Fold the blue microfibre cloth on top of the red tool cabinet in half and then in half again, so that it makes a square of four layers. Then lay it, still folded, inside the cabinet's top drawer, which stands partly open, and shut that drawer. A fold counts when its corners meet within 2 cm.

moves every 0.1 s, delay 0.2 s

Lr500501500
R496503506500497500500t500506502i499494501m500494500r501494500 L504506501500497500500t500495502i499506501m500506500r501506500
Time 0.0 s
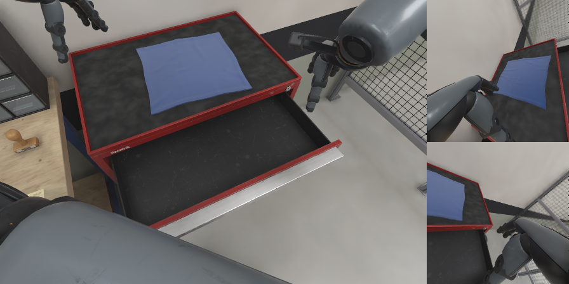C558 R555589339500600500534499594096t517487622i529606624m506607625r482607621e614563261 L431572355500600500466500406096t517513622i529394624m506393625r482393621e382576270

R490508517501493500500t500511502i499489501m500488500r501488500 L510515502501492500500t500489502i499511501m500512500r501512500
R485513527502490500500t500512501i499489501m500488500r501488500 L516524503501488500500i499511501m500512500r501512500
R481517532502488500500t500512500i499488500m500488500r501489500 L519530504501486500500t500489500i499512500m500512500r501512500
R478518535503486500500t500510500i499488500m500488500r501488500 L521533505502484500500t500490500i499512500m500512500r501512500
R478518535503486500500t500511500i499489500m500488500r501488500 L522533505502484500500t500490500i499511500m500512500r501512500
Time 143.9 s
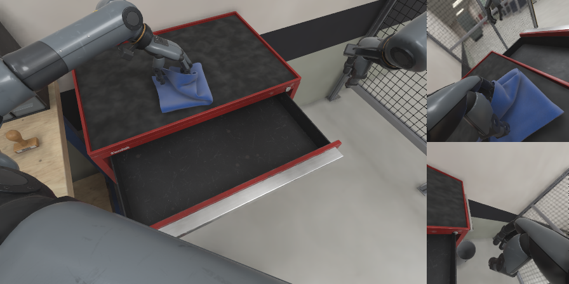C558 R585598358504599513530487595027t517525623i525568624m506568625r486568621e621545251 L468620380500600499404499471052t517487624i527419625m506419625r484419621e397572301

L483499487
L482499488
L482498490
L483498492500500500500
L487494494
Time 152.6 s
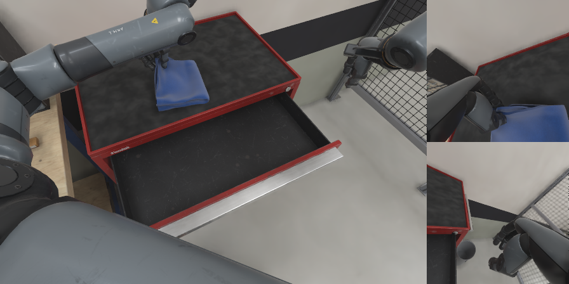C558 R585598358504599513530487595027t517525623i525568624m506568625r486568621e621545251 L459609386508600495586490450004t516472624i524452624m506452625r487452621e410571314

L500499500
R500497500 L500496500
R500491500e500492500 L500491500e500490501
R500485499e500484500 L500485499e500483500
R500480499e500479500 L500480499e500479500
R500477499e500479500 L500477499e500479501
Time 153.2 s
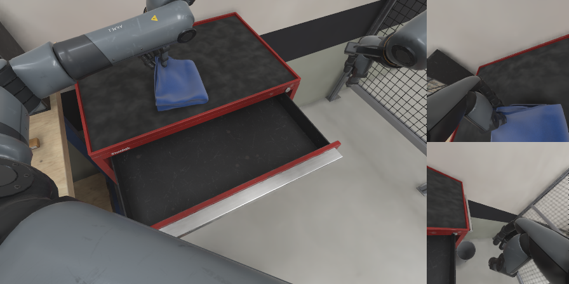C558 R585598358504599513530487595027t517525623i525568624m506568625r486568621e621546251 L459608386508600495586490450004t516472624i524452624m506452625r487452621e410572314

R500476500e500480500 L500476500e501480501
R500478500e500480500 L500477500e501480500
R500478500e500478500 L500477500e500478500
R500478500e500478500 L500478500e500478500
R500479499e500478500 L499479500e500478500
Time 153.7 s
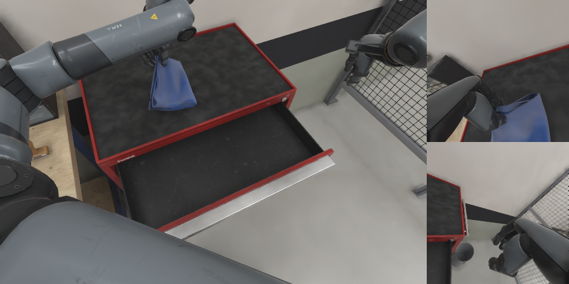C558 R585597358504599513530487595027t517525623i525568624m506568625r486568621e621546251 L459607386508600495586490450004t516472624i524452624m506452625r487452621e410572314

R500477500e500477500 L499477499e500477500
R500477500e500477500 L500477499e500477500
R500478500e500478500 L500478500e501478501
R500479499e500479500 L500479500e501479501
R500480500e500480500 L500479500e500480500
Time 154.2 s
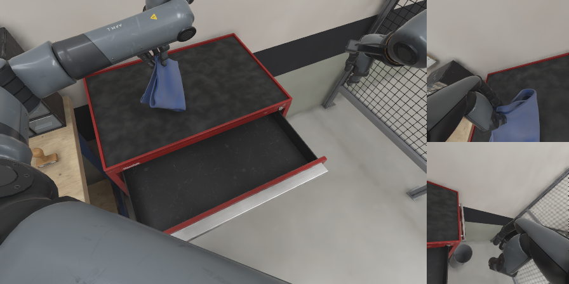C558 R585597358504599513530487595027t517525623i525568624m506568625r486568621e621546251 L459607386508600495586490450004t516472624i524452624m506452625r487452621e410572314

R500479500e500480500 L500478500e500479500
R500479500e500479500 L500479500e500478500
R500479499e500478500 L500479499e500478500
R500478499e500478500 L500478499e500478500
R500479500e500479500 L500479500e500479500
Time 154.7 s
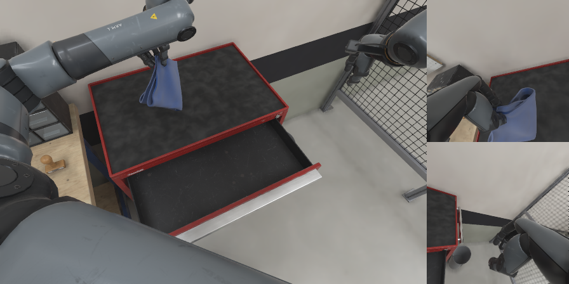C558 R585597358504599513530487595027t517525623i525568624m506568625r486568621e621546251 L459607386508600495586490450004t516472624i524452624m506452625r487452621e410572314

R500483500e500481501 L500483500e500480500
R500490500e500486501 L500490500e500486500
R500496500 L500496500
hold
hold
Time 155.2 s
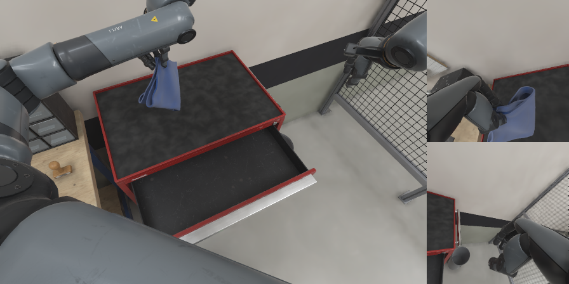C558 R585598358504599513530487595027t517525623i525568624m506568625r486568621e621545251 L459609386508600495586490450004t516472624i524452624m506452625r487452621e410571314

hold
hold
hold
hold
hold
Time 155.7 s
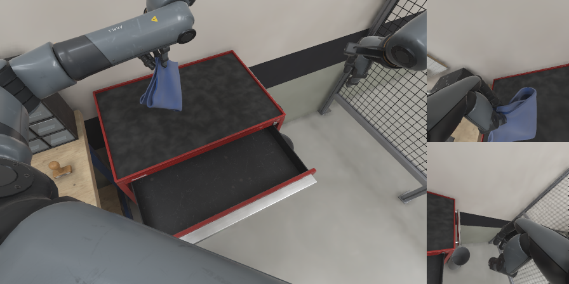C558 R585598358504599513530487595027t517525623i525568624m506568625r486568621e621545251 L459609386508600495586490450004t516472624i524452624m506452625r487452621e410571314

hold
hold
hold
hold
hold
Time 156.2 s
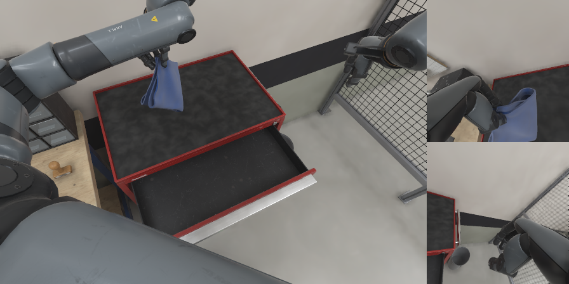C558 R585598358504599513530487595027t517525623i525568624m506568625r486568621e621545251 L459609386508600495586490450004t516472624i524452624m506452625r487452621e410571314

hold
hold
hold
hold
hold
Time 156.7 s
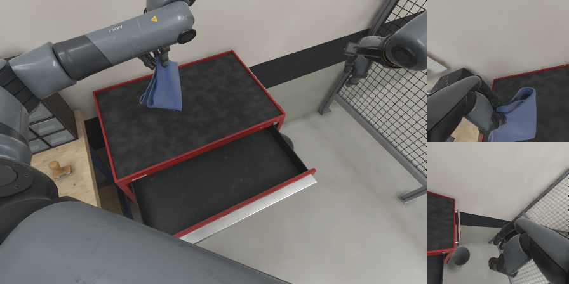C558 R585598358504599513530487595027t517525623i525568624m506568625r486568621e621545251 L459609386508600495586490450004t516472624i524452624m506452625r487452621e410571314

hold
hold
hold
hold
hold
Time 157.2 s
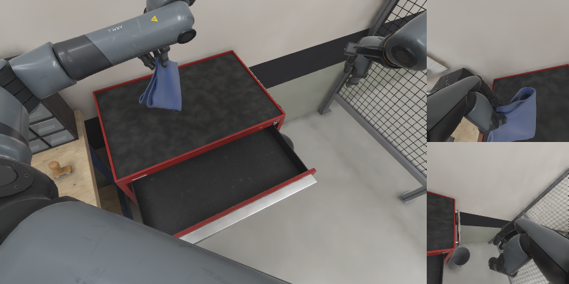C558 R585598358504599513530487595027t517525623i525568624m506568625r486568621e621545251 L459609386508600495586490450004t516472624i524452624m506452625r487452621e410571314

hold
hold
hold
L507501494499507500500e496493499
L514503488498514499500e492489497
L517503484499517499500e491490496
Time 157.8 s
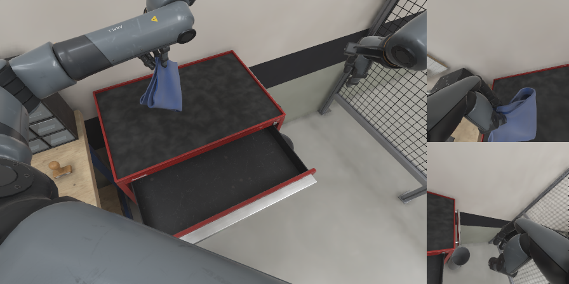C558 R585598358504599513530487595027t517525623i525568624m506568625r486568621e621545251 L459609386508600495586490450004t516472624i524452624m506452625r487452621e410571314

L518504483498518499500
L520504483498519498500
L520504484498519498500
L519504484498518499500
L519505484498518499500
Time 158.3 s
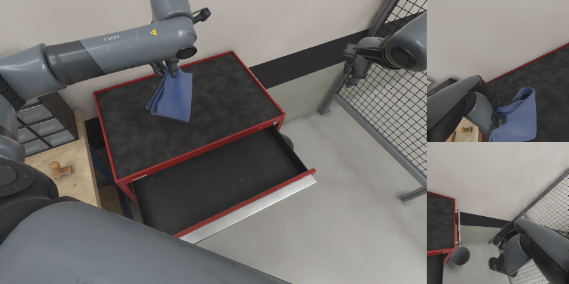C558 R585598358504599513530487595027t517525623i525568624m506568625r486568621e621545251 L468611378507599489566487426003t517472624i524452624m506452624r487452621e406568312

L519504483498519498500
L519504483498519498500
L519504483498518498500
L518504484498518499500
L518504483499519499500
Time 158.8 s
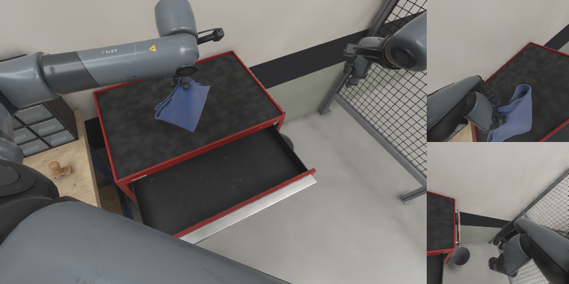C558 R585598358504599513530487595027t517525623i525568624m506568625r486568621e621545251 L479614369505599484536483408003t517472624i524452624m506453624r487452621e404568310

L517504483499519498500
L515504483499519499500
L513504483499519500500
L512504483499518500500
L511503483499518500500
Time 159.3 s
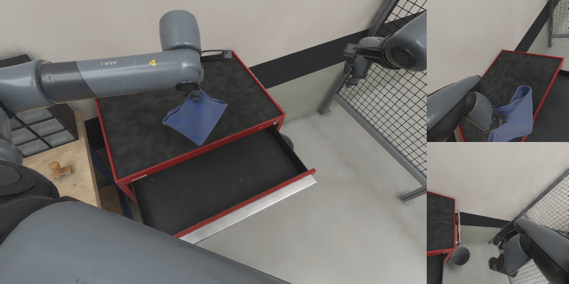C558 R585598358504599513530487595027t517525623i525568624m506568625r486568621e621545251 L488616360500598481502481402003t518472624i524452624m506453624r487452621e403569309

L512503483499519500500
L512504482499519499500
L512504482499519499500
L511504482500519500500
L511504482500519500500
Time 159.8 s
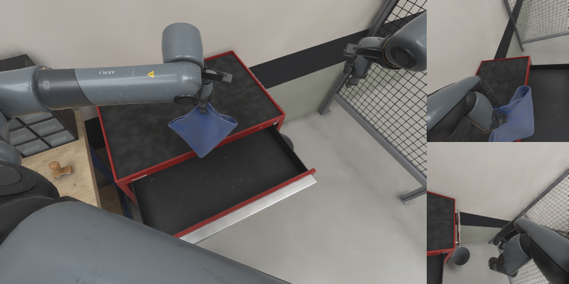C558 R585598358504599513530487595027t517525623i525568624m506568625r486568621e621545251 L494618350493598481467480408003t518472624i524452624m506453624r487452621e402569308

L510506482499519500500
L510510479499518500500
L510515476500518499500
L508522472500518499500
L505528470500516499500
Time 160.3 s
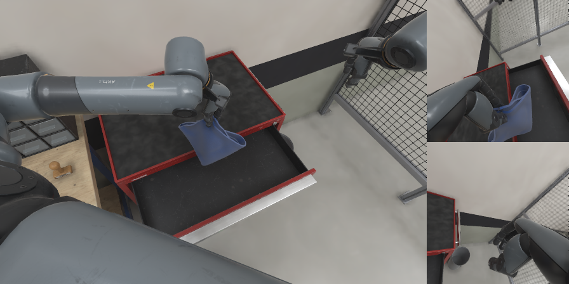C558 R585598358504599513530487595027t517525623i525568624m506568625r486568621e621545251 L500622340486598485437479425002t518471624i524452624m506454624r487452621e402571307

L501531473501513498500
L498531480501509498500
L496529487501504498500
L495526491501501497500
L495522494501500497500
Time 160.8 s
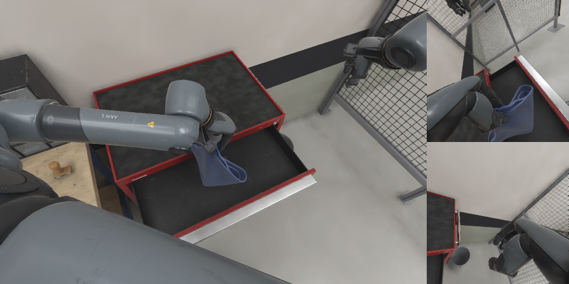C558 R585598358504599513530487595027t517525623i525568624m506568625r486568621e621545251 L502637327485598490419482444002t519471624i524452624m506454624r487452621e400577303

L495517496502500498500
L497509498
L499503499
hold
hold
